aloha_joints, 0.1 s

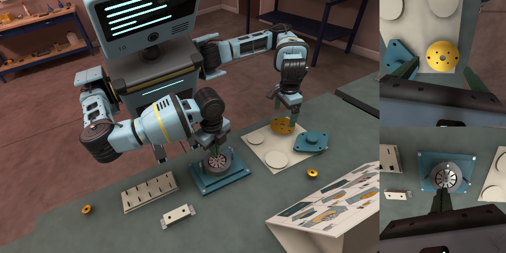R joints 123 2 -84 87 -85 96 -112, 457 66 130, -1 0 -100, -29 96 0, 2. L joints 137 86 -106 123 92 -91 115, 384 421 78, 0 0 -100, -98 22 0, 110. Torso joints 383. Base. Camera 883 -105 676, -72 18 -67, 37 91 -16
[2.390, 1.501, -1.859, 2.151, 1.605, -1.581, 1.999, 1.00, 2.152, 0.039, -1.473, 1.510, -1.489, 1.677, -1.959, 0.02, 0.383, 0.000, 0.000, 0.000]

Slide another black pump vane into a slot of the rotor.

[2.390, 1.501, -1.858, 2.151, 1.605, -1.581, 2.000, 1.00, 2.134, 0.003, -1.495, 1.462, -1.522, 1.653, -1.993, 0.00, 0.383, 0.000, 0.000, 0.000]
